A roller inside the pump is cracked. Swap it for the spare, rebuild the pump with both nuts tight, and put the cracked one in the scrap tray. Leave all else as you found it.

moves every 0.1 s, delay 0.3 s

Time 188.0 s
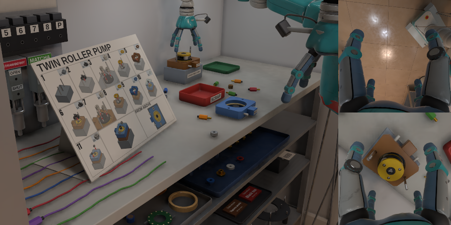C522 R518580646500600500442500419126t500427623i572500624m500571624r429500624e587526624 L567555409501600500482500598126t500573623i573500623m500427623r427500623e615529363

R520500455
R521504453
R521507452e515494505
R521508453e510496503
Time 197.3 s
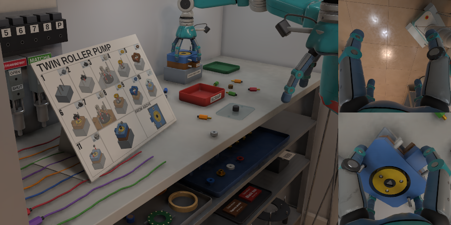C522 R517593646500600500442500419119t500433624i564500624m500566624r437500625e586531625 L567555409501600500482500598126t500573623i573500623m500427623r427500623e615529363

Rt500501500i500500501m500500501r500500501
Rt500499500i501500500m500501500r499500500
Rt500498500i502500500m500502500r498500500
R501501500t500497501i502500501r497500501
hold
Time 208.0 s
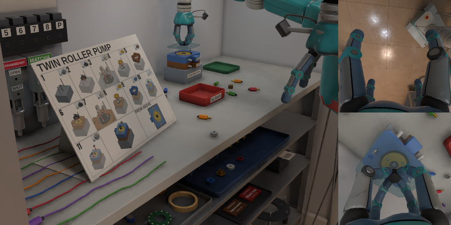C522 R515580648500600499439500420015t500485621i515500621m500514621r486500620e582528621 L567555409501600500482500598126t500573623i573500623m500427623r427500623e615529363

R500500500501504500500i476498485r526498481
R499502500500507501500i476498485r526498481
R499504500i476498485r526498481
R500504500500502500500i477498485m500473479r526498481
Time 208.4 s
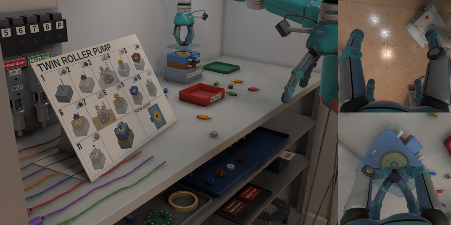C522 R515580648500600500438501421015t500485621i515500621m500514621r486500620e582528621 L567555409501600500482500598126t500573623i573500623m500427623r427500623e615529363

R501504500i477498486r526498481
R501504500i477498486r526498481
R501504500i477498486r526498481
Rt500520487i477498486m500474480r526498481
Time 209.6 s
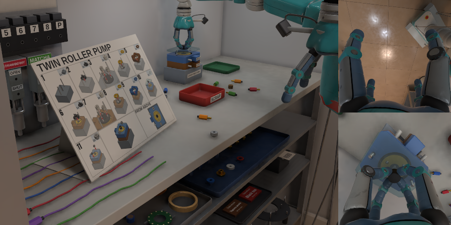C522 R515585648500600500434500425015t500485621i515500621m500513621r486500620e582530622 L567555409501600500482500598126t500573623i573500623m500427623r427500623e615529363

Ri477497487m501473480r526498481
Ri478497487m501473480r526498481
Ri478497487r526497481
Rt500515491i483498491m501479486r521498487
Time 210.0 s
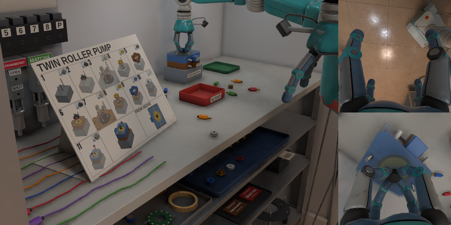C522 R515587648500600500434500425015t500485621i515500621m500513620r486500620e582531622 L567555409501600500482500598126t500573623i573500623m500427623r427500623e615529363

Rt500505497i494499497m500492496r508499496
Rt500499500i501500500m500501500r499500500
R500502500t500498500i502500500m500502500r498500500
Rt500497500i503500500m500503500r497500500
R500501500
hold
Ri502500501
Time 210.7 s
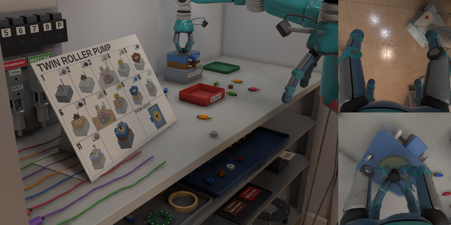C522 R515587648500600500434500425020t500482621i517500621m500515621r484500621e582531622 L567555409501600500482500598126t500573623i573500623m500427623r427500623e615529363

Ri502500501m500502500
Ri503500501
Rt500499501
Rt500498501
Ri503500502m500500501
R501499501
R501489501i503500502m500499500
R501479500
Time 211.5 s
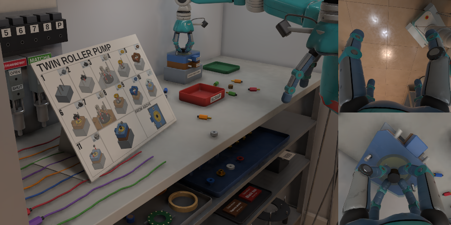C522 R515587648500600500434500425024t500480621i518500621m500518621r482500621e582531622 L567555409501600500482500598126t500573623i573500623m500427623r427500623e615529363

R501476496500498500500i503500501m500503501r498500501e500489497
R502480491500496500500t500498501m500505501r496500502e504488499
R504488477500491500500i502500500m500505502r495500502e512488506
R505496464500486500500t500498501i502500500m500504501e517489509
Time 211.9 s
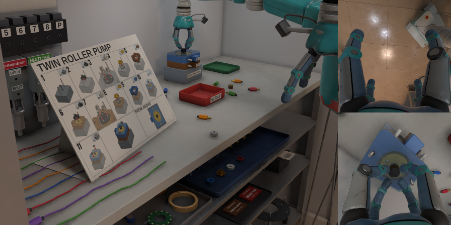C522 R515581647500600500435500424025t500479622i521500623m500518621r482500621e582528621 L567555409501600500482500598126t500573623i573500623m500427623r427500623e615529363

R506500453500483500500
R507502448500481500500
R507504446499479500500t500499500r499500500
R507506447499479499500
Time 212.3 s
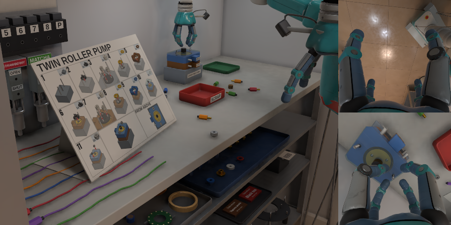C522 R516579633500600501450501413032t500477623i523500623m500523623r477500623e588524624 L567555409501600500482500598126t500573623i573500623m500427623r427500623e615529363

R507507447499480499500
R507507446499480500500e494497495
R507507447500480500500m500501500e491496492
R507508446500479500500e488497490
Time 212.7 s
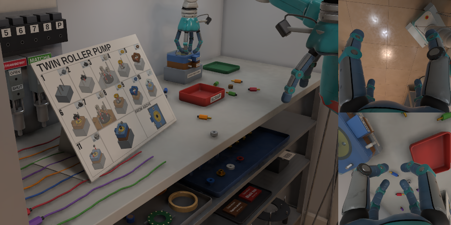C522 R519581609500600500479500402034t500476623i524500623m500523623r476500623e589523624 L567555409501600500482500598126t500573623i573500623m500427623r427500623e615529363

R507509446499479500500
R506508447499480500500
R507509447500480500500
R507510447500480500500
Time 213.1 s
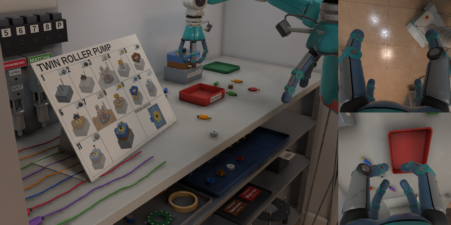C522 R522585586500600500510500401035t500476623i524500623m500524623r476500623e584522620 L567555409501600500482500598126t500573623i573500623m500427623r427500623e615529363

R507510447499480500500e478500477
R507510447499480500500e478499474
R507510448500480500500
R507511447500480500500
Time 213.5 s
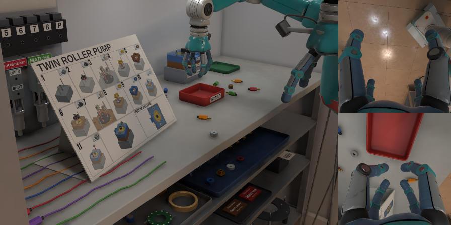C522 R524590562500600500540500408035t500476623i524500623m500524623r476500623e575522612 L567555409501600500482500598126t500573623i573500623m500427623r427500623e615529363

R507511447500480500500
R507512448499480500500e479507464
R507513448499480500500e480507460
R507513449500481500500
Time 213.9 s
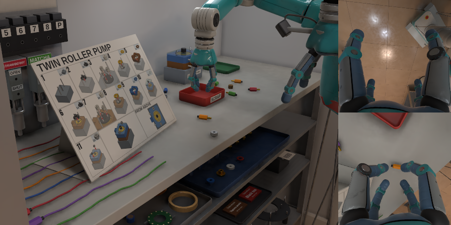C522 R527595539500600501565501424035t500476623i524500623m500524623r476500623e564524598 L567555409501600500482501598126t500573623i573500623m500427623r427500623e615529363

R507514450500481500500
R506516455500483500500
R505515466499487500500
R504512479499492500500
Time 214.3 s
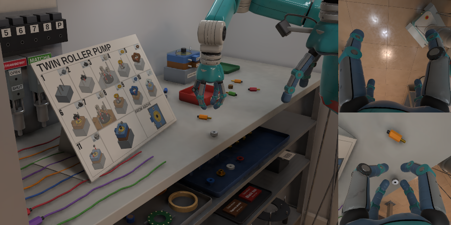C522 R529602517500600501585500447035t500476623i524500623m500524623r476500623e557529580 L567555409501600500482500598126t500573623i573500623m500427623r427500623e615529363

R502506491500496501500
hold
hold
hold
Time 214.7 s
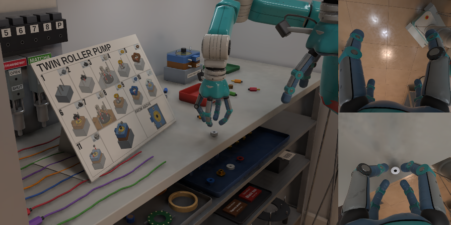C522 R531608506500600501591500459035t500476623i524500623m500524623r476500623e554533571 L567555409501600500482500598126t500573623i573500623m500427623r427500623e615529363

R503500498
R505504496499500500500
R504512497e499505497
R502519499e498508494
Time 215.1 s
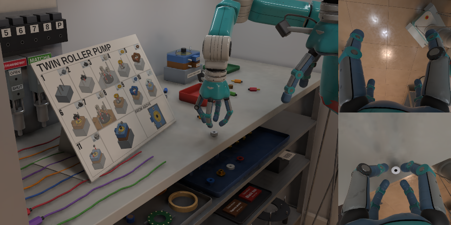C522 R531608506500600500591500459035t500476623i524500623m500524623r476500623e554533571 L567555409501600500482500598126t500573623i573500623m500427623r427500623e615529363

R501518500
R501512500
R501505500
hold
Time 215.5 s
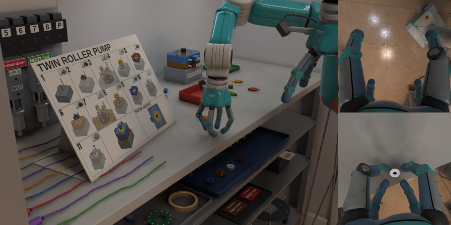C522 R532615505500600500591500460035t500476623i524500623m500524623r476500623e553536569 L567555409501600500482500598126t500573623i573500623m500427623r427500623e615528363

hold
Rt500507500i492500500m500492500r507500500
Rt500511500i489500500m500489500r511500500
Rt500507500i494500500m500493500r506500500
R501499500t500505498i492500497m500492497r508500497
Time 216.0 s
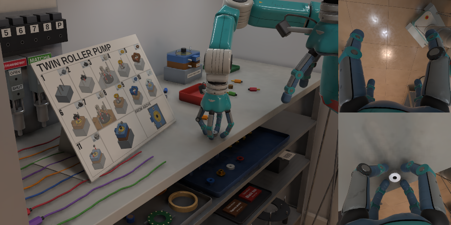C522 R532616505500600500591500459034t500476623i524500623m500524623r476500623e553537569 L567555409501600500482500598126t500573623i573500623m500427623r427500623e615529363

Rt500511494i483500491m500484491r516500491
Rt500512494i481500490m500482491r518500491
Ri483500491m500484492r516500492
Rr516500492
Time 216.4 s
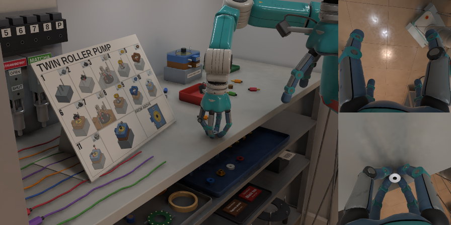C522 R532616505500600500591500459016t500485622i515500622m500515622r485500622e553537569 L567555409501600500482500598126t500573623i573500623m500427623r427500623e615529363

Rt500511494i483500490m500483491r517500491
Ri482500490
Rt500512494m500483490r518500490
R501494501t500512493i481500489m500482489
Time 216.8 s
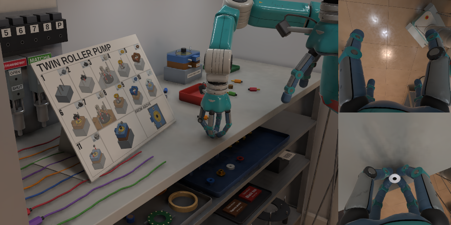C522 R532616505500600500591500459014t500486622i514500622m500514622r486500622e553537569 L567555409501600500482500598126t500573623i573500623m500427623r427500623e615529363

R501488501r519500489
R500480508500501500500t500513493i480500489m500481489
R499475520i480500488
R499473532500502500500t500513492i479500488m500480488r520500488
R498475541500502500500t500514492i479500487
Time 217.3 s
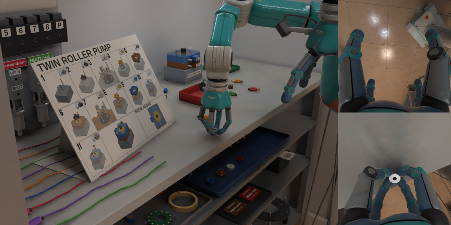C522 R532612506500600500591500459014t500487622i514500622m500514622r486500622e554535571 L567555409501600500482500598126t500573623i573500623m500427623r427500623e615529363

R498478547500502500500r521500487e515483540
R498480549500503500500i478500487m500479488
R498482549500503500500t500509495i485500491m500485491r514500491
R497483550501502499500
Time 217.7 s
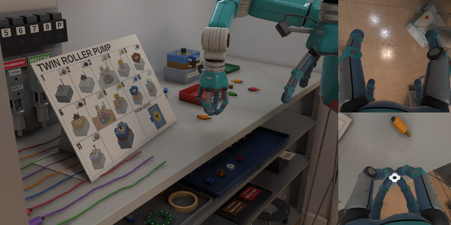C522 R531602523500600500590500456000t500493619i506500618m500507618r494500618e559528587 L567555409501600500482500598126t500573623i573500623m500427623r427500623e615529363

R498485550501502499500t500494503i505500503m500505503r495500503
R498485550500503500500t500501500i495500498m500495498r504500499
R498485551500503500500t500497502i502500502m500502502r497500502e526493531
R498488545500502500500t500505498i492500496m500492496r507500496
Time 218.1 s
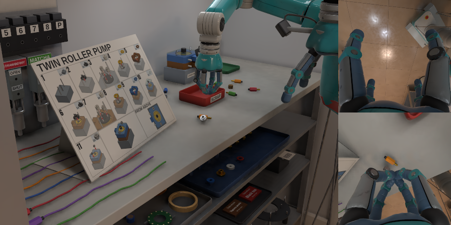C522 R529595545500600500588500453002t500492620i506500619m500507619r493500619e568525603 L567555409501600500482500598126t500573623i573500623m500427623r427500623e615529363

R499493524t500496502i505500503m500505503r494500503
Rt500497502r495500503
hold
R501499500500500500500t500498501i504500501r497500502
